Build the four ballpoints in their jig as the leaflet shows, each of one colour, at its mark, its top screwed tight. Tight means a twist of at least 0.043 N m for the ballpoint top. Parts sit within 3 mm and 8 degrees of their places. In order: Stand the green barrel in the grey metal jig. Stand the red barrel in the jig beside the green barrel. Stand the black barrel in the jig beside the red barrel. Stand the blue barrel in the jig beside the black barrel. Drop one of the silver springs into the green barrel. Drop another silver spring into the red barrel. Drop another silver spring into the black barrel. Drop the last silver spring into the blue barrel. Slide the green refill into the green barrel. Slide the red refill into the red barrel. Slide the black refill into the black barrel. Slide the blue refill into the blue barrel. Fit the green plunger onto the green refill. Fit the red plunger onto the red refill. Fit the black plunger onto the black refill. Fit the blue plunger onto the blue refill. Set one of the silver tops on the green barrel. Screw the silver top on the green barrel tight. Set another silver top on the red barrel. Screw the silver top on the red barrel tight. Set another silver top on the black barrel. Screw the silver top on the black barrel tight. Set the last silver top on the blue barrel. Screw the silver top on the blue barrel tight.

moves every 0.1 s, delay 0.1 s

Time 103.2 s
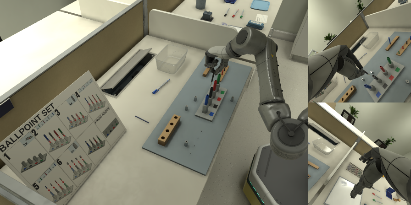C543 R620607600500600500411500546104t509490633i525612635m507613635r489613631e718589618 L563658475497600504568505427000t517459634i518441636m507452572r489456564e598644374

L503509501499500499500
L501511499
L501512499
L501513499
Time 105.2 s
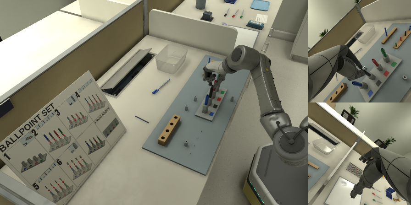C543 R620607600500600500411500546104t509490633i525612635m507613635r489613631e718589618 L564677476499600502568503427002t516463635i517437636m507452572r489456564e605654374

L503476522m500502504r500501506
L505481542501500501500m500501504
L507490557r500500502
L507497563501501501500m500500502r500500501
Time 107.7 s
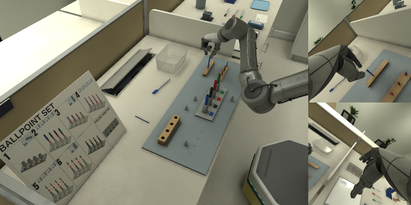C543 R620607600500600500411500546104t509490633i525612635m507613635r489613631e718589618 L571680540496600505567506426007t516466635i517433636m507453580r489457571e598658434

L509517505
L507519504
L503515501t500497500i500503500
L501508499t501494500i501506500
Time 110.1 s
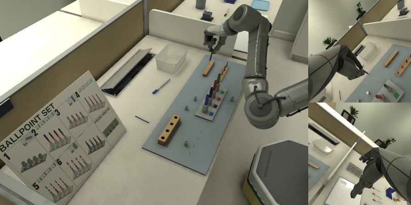C543 R620607600500600500411500546104t509490633i525612635m507613635r489613631e718589618 L564650500495600505568507427000t517459634i518441635m507453572r489455563e589648406

L486502436
L487505437
L489508443
L491511452
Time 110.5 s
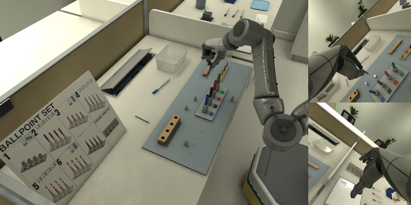C543 R620607600500600500411500546104t509490633i525612635m507613635r489613631e718589618 L559651478495600505568507427000t517459634i518441635m507453572r489455563e596646381

L493514466
L496514479
L498509491
hold
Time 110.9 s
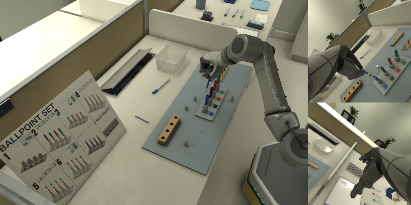C543 R620607600500600500411500546104t509490633i525612635m507613635r489613631e718589618 L556657462496600505568506427000t517459634i518441635m507453572r489455563e604646367

Lt500494498m500500499
hold
hold
L501499499
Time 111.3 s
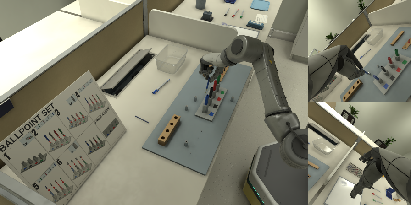C543 R620607600500600500411500546104t509490633i525612635m507613635r489613631e718589618 L556657462496600505568506427000t517459634i518440635m507453572r489455563e605646366

hold
L502499500
hold
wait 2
L504502502499500498500
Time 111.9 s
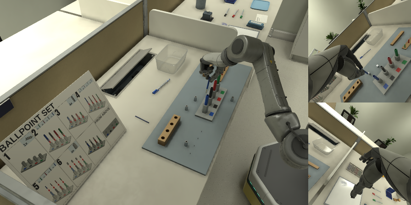C543 R620607600500600500411500546104t509490633i525612635m507613635r489613631e718589618 L556657462496600505568506427000t517459634i518440635m507453571r489455563e604646366

L507505504498500496500
L506507503
L503508500
L502511499
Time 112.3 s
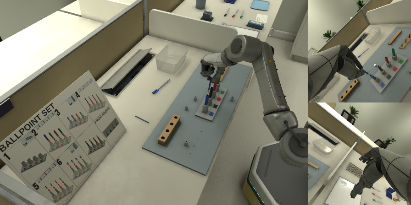C543 R620607600500600500411500546104t509490633i525612635m507613635r489613631e718589618 L558660463499600503568503427000t517459634i518440635m507453571r489455563e604646368

L502513499
L502513499
L501511499
L499509500
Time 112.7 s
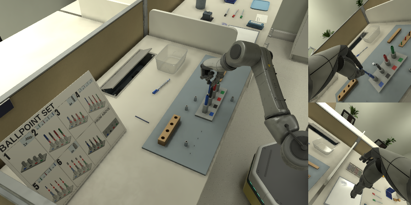C543 R620607600500600500411500546104t509490633i525612635m507613635r489613631e718589618 L558665463499600503568503427000t517459634i518440635m507453571r489455563e606649367

L499507500
L499504500
hold
hold
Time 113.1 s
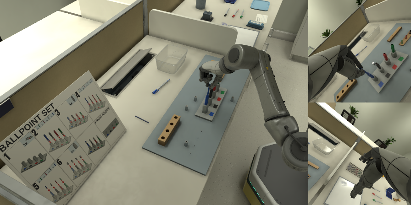C543 R620607600500600500411500546104t509490633i525612635m507613635r489613631e718589618 L558668463499600503568502427000t517459634i518440635m507453571r489455563e607651367

hold
L502509499
L502519499t500496499i500504499
L502523499t500499500i500501500
L501520499t500501500i501500500
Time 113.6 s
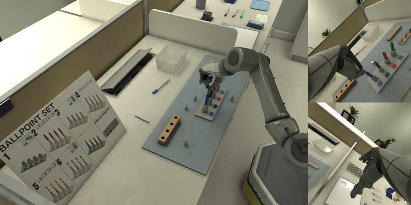C543 R620607600500600500411500546104t509490633i525612635m507613635r489613631e718589618 L558670464499600503568503427000t517459634i518440635m507453571r489455563e609652367

L501512500i500499500
Lt500501500
Li500499500
L501497499500499500500
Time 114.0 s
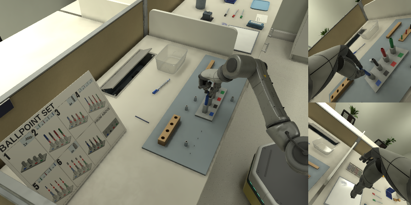C543 R620607600500600500411500546104t509490633i525612635m507613635r489613631e718589618 L558677464499600503568503427000t517461634i518439636m507453571r489455563e611655367

L501488500t500503500i500497500
L502479503500500501500
L509477518499500502500i499497500m500501503r500501504
L517482535498500503500t500501500i499498500m500502504r500501506
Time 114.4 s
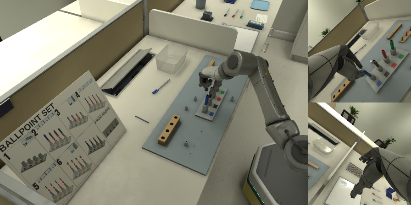C543 R620607600500600500411500546104t509490633i525612635m507613635r489613631e718589618 L558673464499600503568503427002t516463634i518437636m507453571r489455563e609654368

L523491548497500504500t500501500m500502504r500501506
L525498553497501504500m500501503
L526505555498501505500m500500502r500500502
L526509554498500505500m500500502
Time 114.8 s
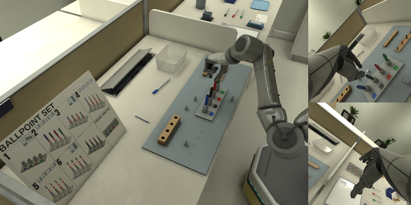C543 R620607600500600500411500546104t509490633i525612635m507613635r489613631e718589618 L566669481494600499568504427003t516464634i517435636m507455576r489457570e602657384

L526514552498500505500m500499502
L526517551498501505500
L525523550498501504500m499499502
L523527547498500504500
